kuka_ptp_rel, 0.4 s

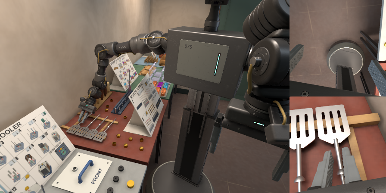R joints 35 78 -118 76 38 1 78, 348 -659 32, 70 4 -72, 25 -95 19, 17. L joints 129 21 -128 84 -72 38 147, 581 252 465, 0 0 -100, 0 -100 0, 110. Torso joints 835. Camera 917 219 747, -74 -48 -47, -56 83 3

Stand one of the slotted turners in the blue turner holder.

R: PTP_REL {A1 1.47, A2 -1.80, A3 -3.63, A4 -2.28, A5 1.84, A6 -0.40, A7 1.93}
L: PTP_REL {A1 0.00, A2 0.12, A3 0.07, A4 0.22, A5 0.04, A6 -0.13, A7 0.14}
